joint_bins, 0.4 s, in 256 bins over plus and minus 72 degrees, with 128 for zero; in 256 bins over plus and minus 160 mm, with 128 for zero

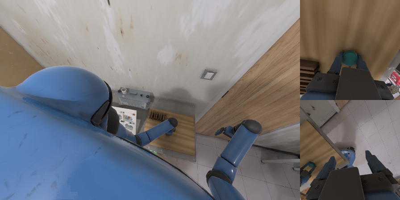R joints 4 20 92 0 -112 -4, 547 -251 216, 0 0 -100, 0 -100 0, 94. L joints -21 1 81 0 -83 -45, 411 89 22, 0 0 -100, -91 -42 0, 44. Torso joints 840. Base. Head 38 55. Camera 87 44 936, 45 35 -82, 62 -79 0

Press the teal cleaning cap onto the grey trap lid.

128 128 128 128 128 128 255 128 127 133 128 124 128 93 128 128 128 128 128 128
